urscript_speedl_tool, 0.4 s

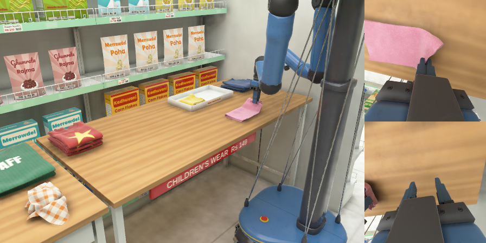R 556 548 1865, -10 99 10, 71 0 70, 50. L 420 595 1665, -9 99 -8, 70 12 70, 5. Base. Camera 1454, -1 40 92, 100 1 0

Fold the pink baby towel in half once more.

speedl(in_tool([0.000, 0.000, 0.000, 0.00, 0.00, 0.00]), a=5) # right
rq_move(120) # right
speedl(in_tool([-0.001, -0.004, -0.006, -0.03, -0.01, 0.00]), a=5) # left
rq_move(244) # left
set_base([0.000, 0.000, 0.000])
